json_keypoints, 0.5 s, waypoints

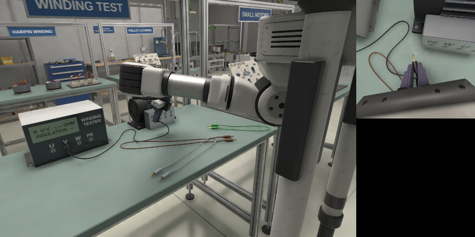R 845 -33 84, 39 16 -91, 38 -93 0, 12. Base. Camera -5 483 442, 75 -57 -34, -62 -78 -5
{"arm": {"points": [797.7, -52.8, 193.1, 838.8, -18.8, 84.4, 850.7, -48.0, 84.4]}, "base": [0.0, 0.0, 0.000]}

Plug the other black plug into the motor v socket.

{"arm": {"points": [806.6, -155.7, 182.8, 857.4, -144.7, 74.2, 857.9, -164.7, 74.3]}}
